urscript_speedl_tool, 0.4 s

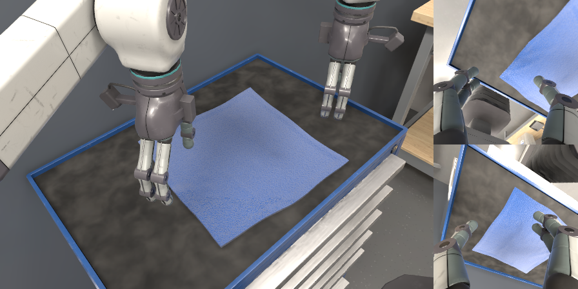R 203 412 552, 0 100 0, -31 0 -95, 96, tips 0 -58 146, 12 54 147, -12 54 147. L -82 394 362, -1 100 0, 31 0 95, 95, tips 0 58 146, 12 -54 147, -12 -54 147. Camera 554, -3 70 72, 100 5 0

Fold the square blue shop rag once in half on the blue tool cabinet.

speedl(in_tool([0.065, 0.081, 0.113, -0.01, 0.00, -1.24]), a=5) # right
rq_move(116) # right
set_thumb([0.000, 0.023, 0.000]) # right
set_index([0.000, -0.036, -0.001]) # right
set_middle([0.000, -0.036, -0.001]) # right
speedl(in_tool([-0.133, -0.022, 0.133, 0.00, 0.01, -1.20]), a=5) # left
rq_move(115) # left
set_thumb([0.000, -0.026, 0.000]) # left
set_index([0.000, 0.032, 0.000]) # left
set_middle([0.000, 0.032, 0.000]) # left
